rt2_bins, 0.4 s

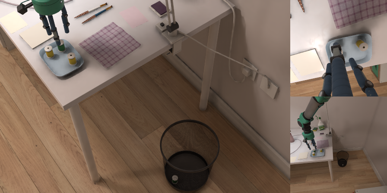R 605 720 837, 0 0 -100, 52 -86 0, 56. Camera 260 -330 1935, 32 48 -82, 80 -59 -3

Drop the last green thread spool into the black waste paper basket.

0 129 129 98 128 128 128 144
